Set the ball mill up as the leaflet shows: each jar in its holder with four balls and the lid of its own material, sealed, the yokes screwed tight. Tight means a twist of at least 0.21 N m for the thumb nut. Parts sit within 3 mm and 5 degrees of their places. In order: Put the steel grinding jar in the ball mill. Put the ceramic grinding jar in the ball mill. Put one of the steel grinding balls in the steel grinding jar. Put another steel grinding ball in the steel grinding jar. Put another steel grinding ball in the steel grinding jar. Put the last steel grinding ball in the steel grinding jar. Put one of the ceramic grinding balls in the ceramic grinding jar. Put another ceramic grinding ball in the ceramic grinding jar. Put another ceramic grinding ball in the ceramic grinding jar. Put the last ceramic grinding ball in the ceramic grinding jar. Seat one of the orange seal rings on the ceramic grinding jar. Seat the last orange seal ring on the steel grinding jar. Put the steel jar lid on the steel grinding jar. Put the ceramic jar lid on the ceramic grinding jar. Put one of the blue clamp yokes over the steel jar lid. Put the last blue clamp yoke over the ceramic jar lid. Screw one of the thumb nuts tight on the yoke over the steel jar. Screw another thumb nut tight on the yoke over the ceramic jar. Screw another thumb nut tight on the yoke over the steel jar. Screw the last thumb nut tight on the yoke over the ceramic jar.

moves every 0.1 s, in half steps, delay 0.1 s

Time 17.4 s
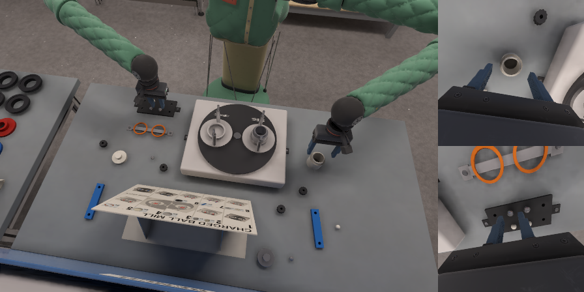C564 R438716405500600500401500516030e346637487 L594708344497598483401500516076e699632422

hold
R499498502
L499500502
L500512500
L498526499
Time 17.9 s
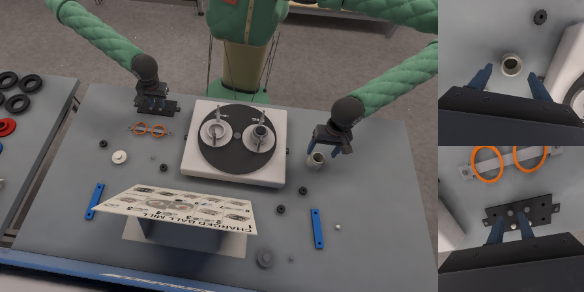C564 R438716405500600500401500516030e346637488 L594708344497598483401500516076e699632422

L497536498
L498540496
L498532496
L498522499e485496480
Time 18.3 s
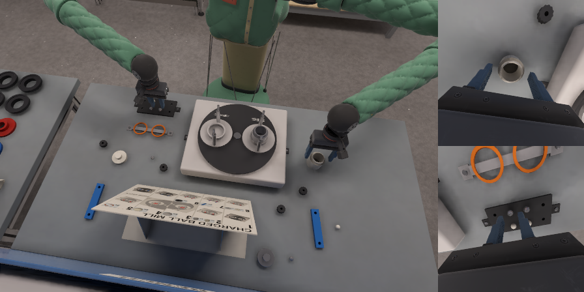C564 R438716405500600500401500516030e346637488 L593716343497599483401500516076e698633420

L500510500
hold
hold
hold
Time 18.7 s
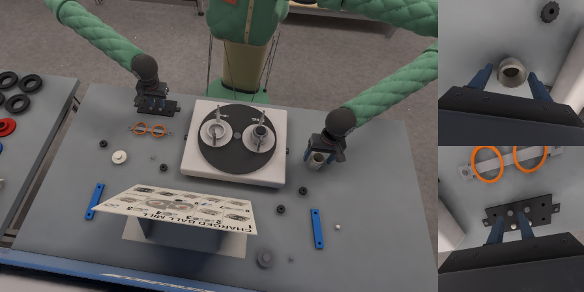C564 R438716405500600500401500516030e346636488 L593719342497598483401500516076e697633419

L499496502500500500460
L499496502500500500460
L499496502500500500460
L499496502500500500460
L499496502498500499490
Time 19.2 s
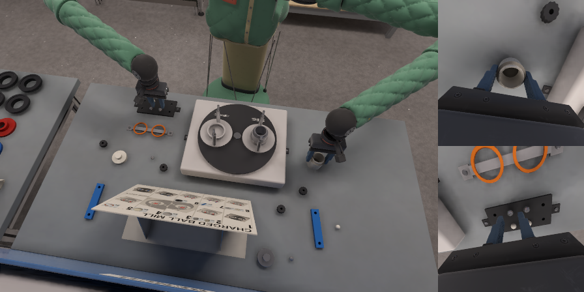C564 R438716405500600500401500516030e346636488 L593719342497599483401500516055e697633419

L499496502498500499490
L498482503500500500490
L498454503
L495422503
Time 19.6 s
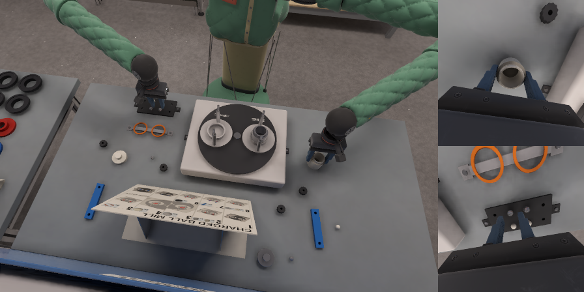C564 R438716405500600500401500516030e346636488 L593717342497599483401500516055e697633419

L493400505e496476499
L488386506e491466495
L478388508
L467392510
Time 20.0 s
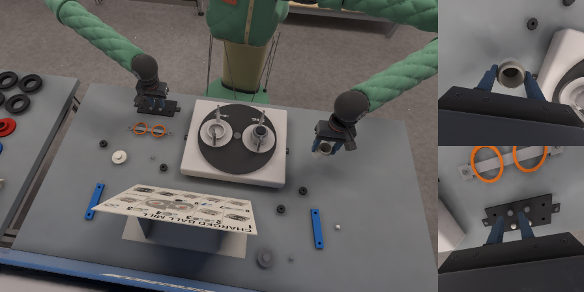C564 R438716405500600500401500516030e346637488 L591696343497598483401500516055e698629421

L456396514
L441408517e461450462
L424424522e449444452
L409444525e439446445
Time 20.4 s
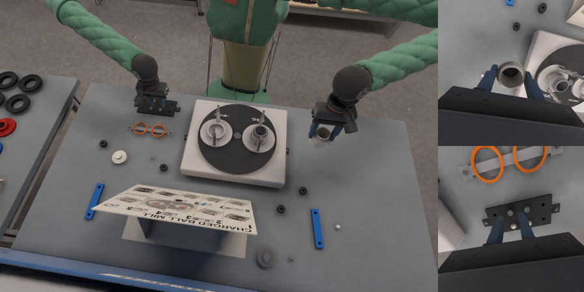C564 R438716405500600500401500516030e346637488 L580675345497599483401500516055e694621417

L401470529e428450439
L394484531
L391490532
L391494532e411462435
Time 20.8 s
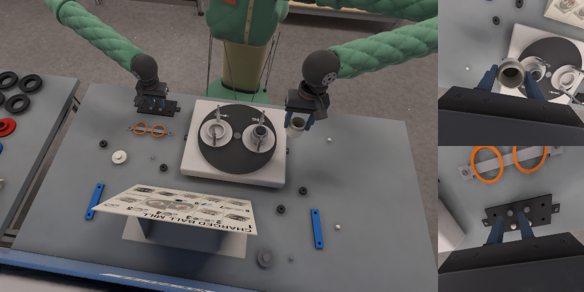C564 R438716405500600500401500516030e346637487 L559670351498599483401500516055e681610406

L395494530e407462440
L394494531e403464442
L393494533e396466444
L394496531e397474447
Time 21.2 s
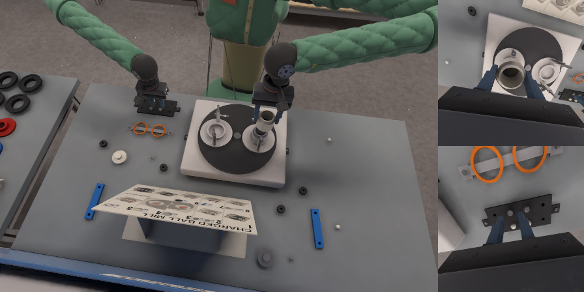C564 R438716405500600500401500516030e346637488 L535670357498599483401500516055e662601394

L395500530e394480450
L395510530e390486452
L401524529e393498455
L413546526e399512457
